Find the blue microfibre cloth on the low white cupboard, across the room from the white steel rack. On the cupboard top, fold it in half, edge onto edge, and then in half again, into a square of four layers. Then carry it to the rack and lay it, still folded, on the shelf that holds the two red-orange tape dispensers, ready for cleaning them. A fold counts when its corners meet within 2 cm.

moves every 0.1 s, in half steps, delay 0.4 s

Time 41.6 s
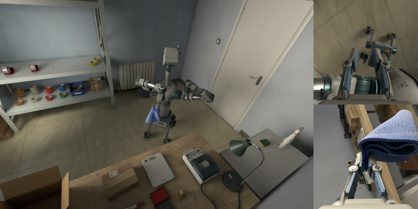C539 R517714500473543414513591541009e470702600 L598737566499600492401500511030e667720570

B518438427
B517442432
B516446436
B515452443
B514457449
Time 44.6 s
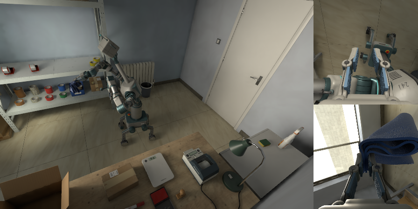C539 R301713585413542474541591513009e356702680 L400737556493600496453500588030e443722501

B560537434
B561538433
B562539431
B563539431
B563539431
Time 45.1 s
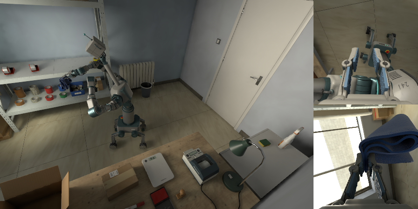C539 R266713599410542495542591503009e342702678 L356737547492600498475500597030e385721483

B563538431
B563538431
B562538432
B561538432
B560537434
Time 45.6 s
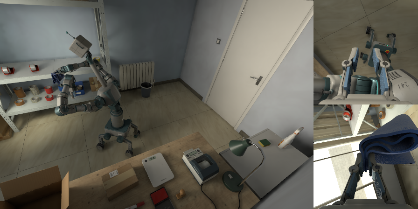C539 R233713623411543518542591491009e327702680 L306737549492600500501500600030e317721481

B559537435
B557536437
B555535439
B554534441
B551532444
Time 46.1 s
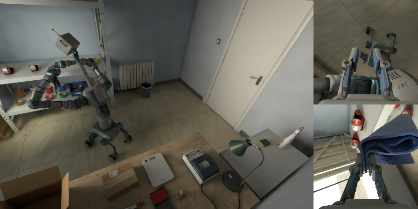C539 R208713656419542541538591481009e313702686 L259737565492600502527500596030e252721496

B549531446
B546529449
B543527452
B540526456
B537524459
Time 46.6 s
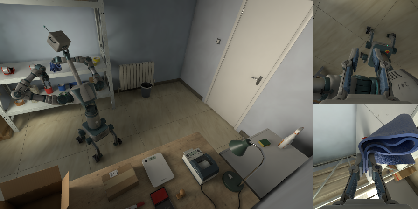C539 R193713689431542558532591473009e302702693 L222737589493600504549500587030e199721523

B533522463
B530520466
B526517470
B522515475
B519513479
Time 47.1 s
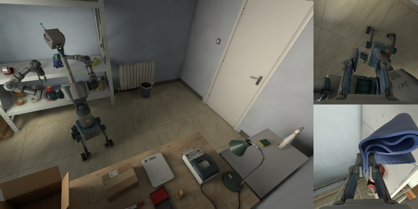C539 R187713716442543570527590467009e295702701 L197737613494600505564500577030e163721552

B515510483
B511507488
B507505492
hold
hold
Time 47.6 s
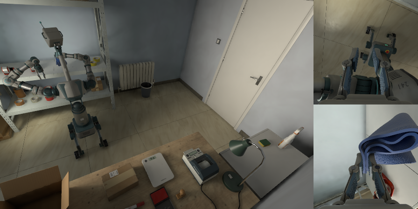C539 R186713733450543576523591464009e292702706 L185737629494600506572500570030e144721572

hold
hold
hold
hold
hold
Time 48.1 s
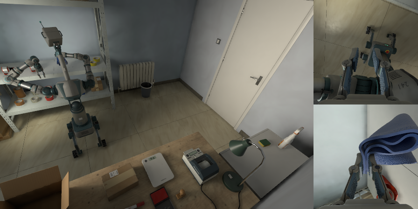C539 R186713737452543577522591464009e291702707 L182737633494600506573500568030e140721578

hold
hold
hold
hold
hold
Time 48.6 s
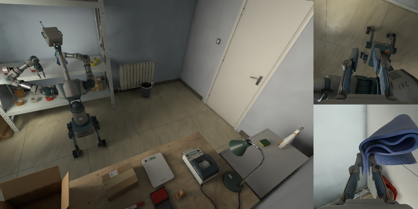C539 R186713737452543577522591464009e291702707 L182737633494600506573500568030e140721577

hold
hold
hold
hold
hold
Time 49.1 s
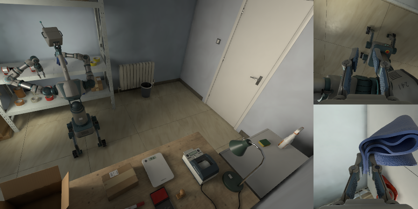C539 R186713737452543577522591464009e290702707 L182737633494600506573500568030e140721577

hold
hold
hold
hold
hold
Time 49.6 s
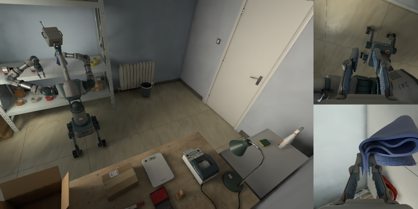C539 R186713737452543577522591464009e290702707 L182737633494600506573500568030e140721577

hold
hold
hold
hold
hold
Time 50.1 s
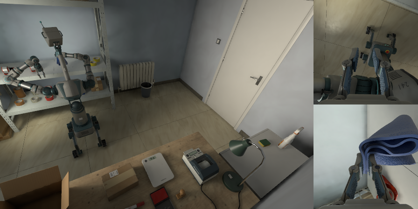C539 R186713737452543577522591464009e290702707 L182737633494600506573500568030e140721577

hold
hold
hold
hold
hold
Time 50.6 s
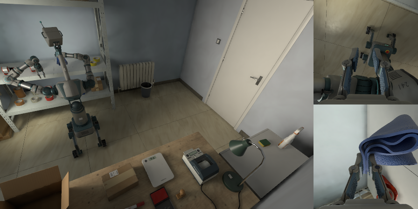C539 R186713737452543577522591464009e290702707 L182737633494600506573500568030e140721577

hold
hold
hold
hold
hold
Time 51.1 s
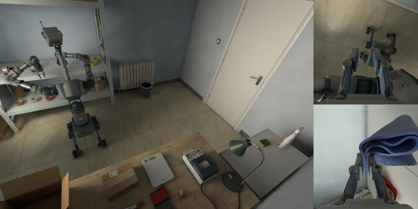C539 R186713737452543577522591464009e290702707 L182737633494600506573500568030e140721577

hold
hold
hold
hold
hold
hold
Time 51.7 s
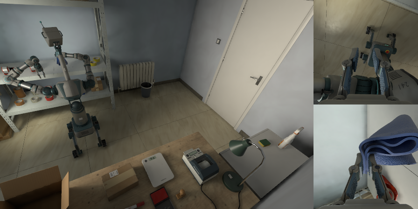C539 R186713737452543577522591464009e290702707 L182737633494600506573500568030e140721577

hold
hold
hold
hold
hold
hold
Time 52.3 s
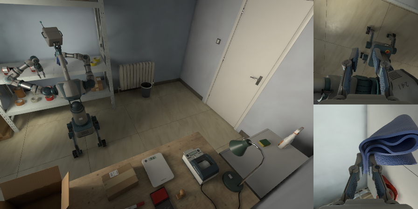C539 R186713737452543577522591464009e290702707 L182737633494600506573500568030e140721577

hold
hold
hold
hold
hold
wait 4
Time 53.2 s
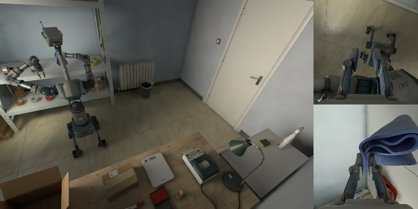C539 R186713737452543577522591464009e290702707 L182737633494600506573500568030e140721577

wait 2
R486506531500502502500
R470514564500504502500
R462520578500504502500
R464518576502504502500
R466516574502504502500
R466518568502504502500
R469532550502504502500
R475544523502504502500
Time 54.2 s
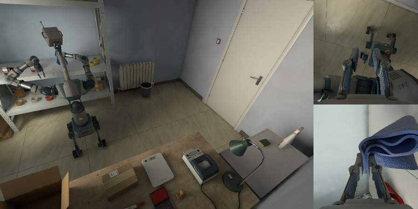C539 R178717751455543578521590463009e284706708 L182737633494600506573500568030e140721577

R493548480498502500500
R513548445494502498500
R528540430490502495500
R532538426484500493500
R534540426477500489500e514490501
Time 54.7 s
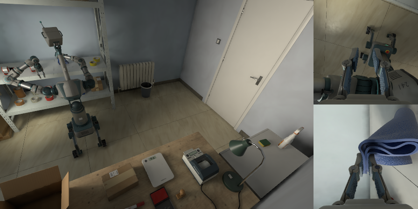C539 R169727763457542580520591463009e272716708 L182737633494600506573500568030e140721577

R536542428473500488500e508494502
R536544432471500486500
R534548438471500484500
R531548448471502484500
R525544454475500485500
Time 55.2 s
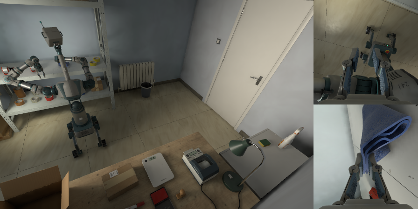C539 R176739744460554574525584452009e278713710 L182737633494600506573500568030e140721577

R520538463479500489500
R516530473483500491500
R511516483490500495500
hold
hold
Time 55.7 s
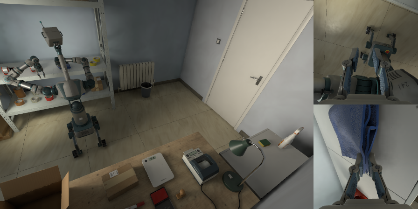C539 R184752729468574559535567435009e281715713 L182737633494600506573500568030e140721577

R502498500498500498500
hold
hold
R506496494490500495527
R509496487479500489500
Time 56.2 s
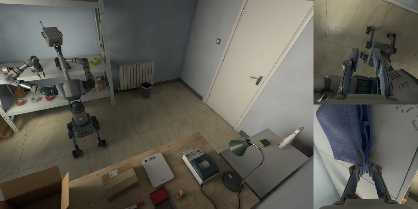C539 R186755727471578555537562431008e280716713 L182737633494600506573500568030e140721577

R511494483475500487500
R513492481475500487500
R515486477475500487500
R516478473477500489500
R514458469486500493500
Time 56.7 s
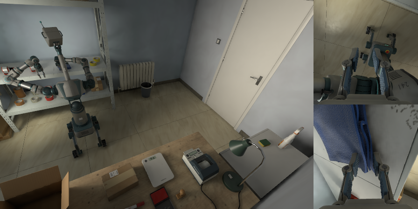C539 R186755725476585546540552425035e279717713 L182737633494600506573500568030e140721577

R510438469
R498430464502500502500
R486436459504500504500
R482446461504500502500
R484456467504500502500
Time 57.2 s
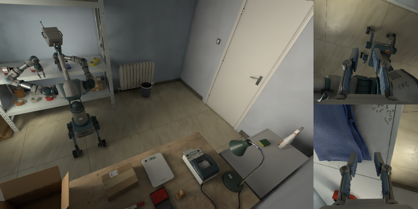C539 R189749718484594530544534417036e277716711 L182737633494600506573500568030e140721577

R493472480
hold
hold
hold
hold
